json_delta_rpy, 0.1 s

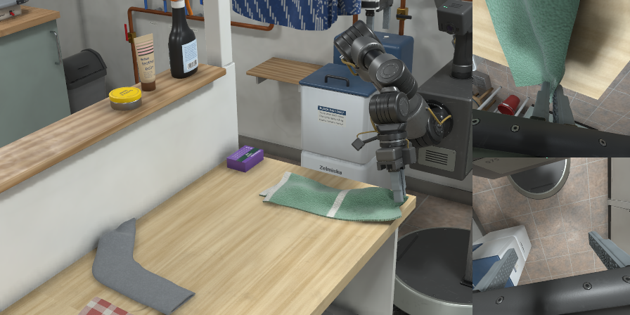R 313 51 207, 0 0 -100, 0 100 0, 110. L -58 725 34, -27 22 -94, 0 -97 -22, 7. Camera -604 2133 879, 52 -73 -44, -82 -57 -4

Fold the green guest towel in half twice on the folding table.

{"left": {"position": {"x": -1.2, "y": -5.5, "z": -2.3}, "rotation": {"roll": -0.6, "pitch": -0.4, "yaw": 0.4}, "grip": 0.05}}
